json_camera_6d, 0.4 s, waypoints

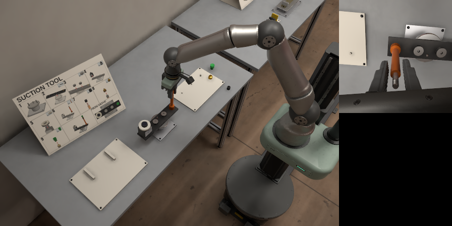R 12 -87 1395, -1 59 81, -51 69 -51, 23. Base. Camera 1249, 1 -59 -81
{"arm": {"position": [0.012, -0.087, 1.395], "rotation": [0.861, 0.417, -0.291, -0.508, 0.691, -0.514], "gripper": 0.023}, "base": [0.000, 0.000, 0.000]}

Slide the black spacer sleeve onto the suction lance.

{"arm": {"position": [0.011, -0.088, 1.394], "rotation": [0.990, -0.109, 0.094, 0.143, 0.800, -0.583], "gripper": 0.023}, "base": [0.000, 0.000, 0.000]}
